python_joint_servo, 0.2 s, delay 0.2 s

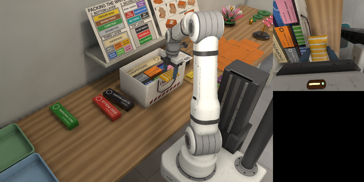R joints 125 19 109 0 53 57, -214 -394 218, 0 1 -100, 3 100 1, 57. Torso joints 481. Base. Camera 620 241 986, -52 -55 -65, -73 68 0
arm.servo_j([2.179, 0.329, 1.898, -0.001, 0.923, 0.995])
arm.gripper.move(0.057)
torso.move(0.481)
base.move(0.000, 0.000, 0.000)

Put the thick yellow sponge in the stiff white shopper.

arm.servo_j([2.199, 0.521, 1.512, 0.000, 1.114, 0.962])
arm.gripper.move(0.047)
